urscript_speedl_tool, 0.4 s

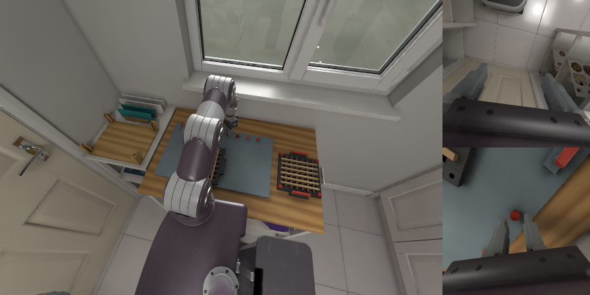R 41 791 609, 0 100 0, -54 0 84, 28. L -463 641 -149, 0 100 0, -18 0 -98, 94. Base. Head -80 58. Camera 845, 0 85 53, 100 0 0

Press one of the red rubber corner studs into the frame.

speedl(in_tool([-0.002, -0.001, 0.035, 0.00, 0.00, 0.00]), a=5) # right
rq_move(179) # right
speedl(in_tool([0.000, 0.000, 0.000, 0.00, 0.00, 0.00]), a=5) # left
rq_move(0) # left
set_base([0.000, 0.000, 0.000])
set_head([0.00, 0.00])
